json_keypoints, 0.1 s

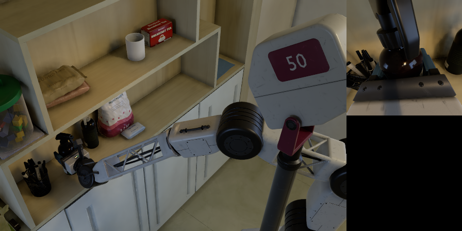R 406 886 133, 71 71 0, 71 -71 0, 62. Camera -655 506 1222, 75 -5 -66, -7 -100 -1
{"arm": {"points": [321.4, 801.5, 132.9, 377.5, 915.3, 132.9, 435.4, 857.0, 132.8]}}

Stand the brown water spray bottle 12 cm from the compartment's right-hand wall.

{"arm": {"points": [319.5, 799.8, 133.8, 379.2, 910.0, 133.6, 430.0, 858.9, 133.5]}}
